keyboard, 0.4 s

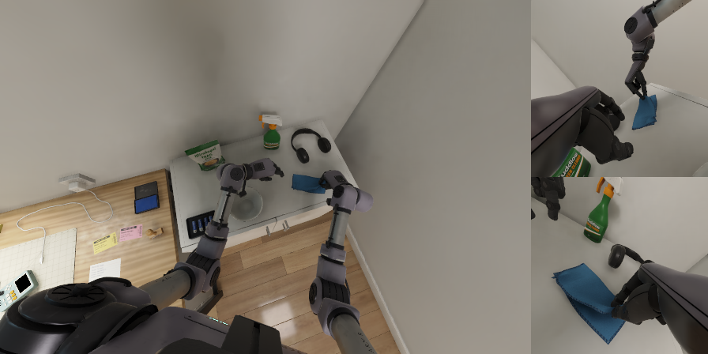R 260 781 271, -14 98 11, -17 -13 98, 0, tips 13 40 125, 21 51 126, 5 45 63, -12 43 56, -28 40 51. L 43 727 286, 45 88 13, -85 47 -25, 25, tips 15 -19 125, 23 -74 126, 5 -44 74, -11 -40 66, -27 -37 60. Base. Camera 870, 0 93 36, 100 0 0

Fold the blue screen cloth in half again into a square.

R> a3 r9 w11 k16 l1
